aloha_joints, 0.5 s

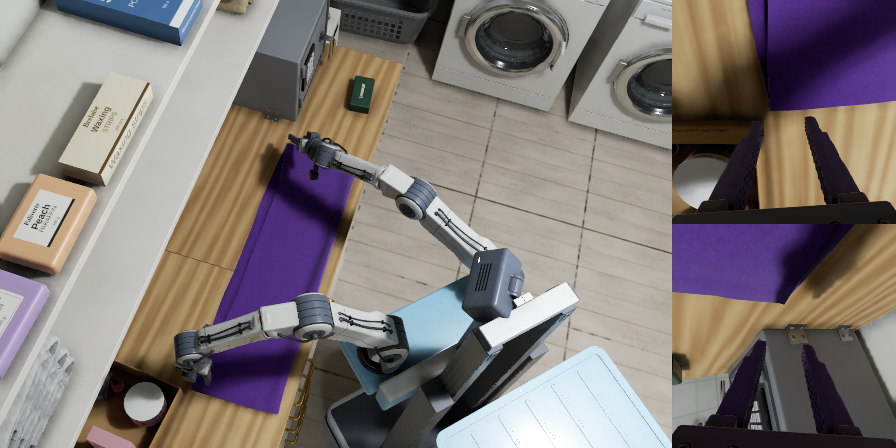R joints -27 61 47 -42 34 81, 995 70 937, 76 -4 -65, 31 90 32, 38. L joints 72 34 80 0 66 63, 432 656 942, 0 0 -100, -71 -71 0, 44. Torso joints 619. Camera -146 737 2822, 38 -29 -88, -48 -87 8
[1.258, 0.596, 1.393, -0.003, 1.150, 1.101, 0.55, -0.463, 1.058, 0.824, -0.736, 0.591, 1.420, 0.48, 0.619]

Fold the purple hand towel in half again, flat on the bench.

[1.082, 0.400, 1.679, -0.025, 0.971, 1.073, 0.55, -0.378, 0.919, 1.054, -0.469, 0.420, 0.979, 0.48, 0.619]
